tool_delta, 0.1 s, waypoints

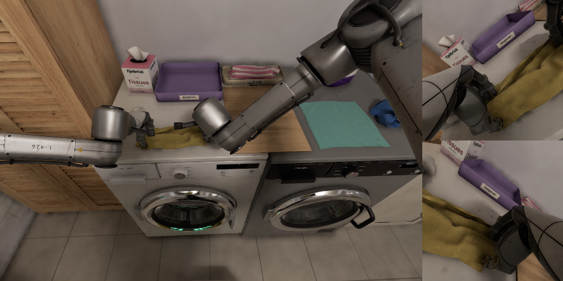R -18 530 497, -1 100 9, 0 -9 100, 35, tips 14 25 134, 25 76 135, 7 77 135, -11 77 131. L -221 530 475, 0 100 10, 0 10 -100, 45, tips 14 -20 134, 25 -82 135, 6 -82 135, -11 -82 132. Base. Head 0 49. Camera 548, 0 75 66, 100 0 0

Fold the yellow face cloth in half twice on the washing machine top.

R500500502500500500501t500500500i500500500m500501500r500501500 L500500502499500500501t500501500i500500500m500500500r500500500 B500500500 E502502
